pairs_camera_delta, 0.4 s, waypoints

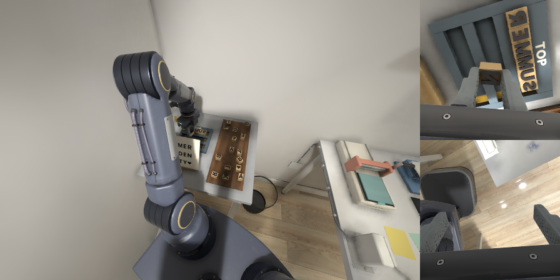R 530 200 159, 0 62 79, 81 46 -36, 110. L -101 -46 805, 0 61 79, 57 -65 50, 27. Base. Head 36 52. Camera 1483, 0 -62 -79

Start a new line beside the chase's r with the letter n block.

L: position x=-38 y=-9 z=+15 rotation rx=-0.3 ry=-10.5 rz=-13.4 grip=-5 | base forward=+0 left=+0 turn_left=+0.0 | head pan=-0.1 tilt=+0.0
